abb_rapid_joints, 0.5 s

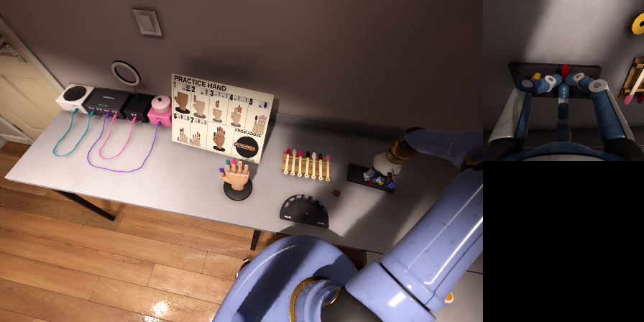R joints 17 59 20 82 -26 44 -64, 602 -37 55, 0 -1 -100, 22 98 -1, 6, tips 0 -12 145, 9 6 146, -8 5 145. Torso joints 596. Base. Head 33 59. Camera -3 188 825, 43 28 -86, 55 -84 0
MoveAbsJ [16.6,59.5,20.1,81.5,-25.9,43.7,-64.2], vmax, fine, tool0;
g_MoveTo 5.6;
Set_thumb [0.0,-11.8,145.5];
Set_index [9.3,5.8,145.9];
Set_middle [-8.4,4.9,145.0];
Set_torso [596.2];
Set_base [0.0,0.0,0.0];
Set_head [33.0,59.1];

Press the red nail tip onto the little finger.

MoveAbsJ [16.1,62.1,19.4,80.3,-26.4,42.1,-64.1], vmax, fine, tool0;
g_MoveTo 3.9;
Set_index [7.7,4.6,144.9];
Set_middle [-8.1,4.8,144.9];
Set_base [0.0,-0.1,0.0];
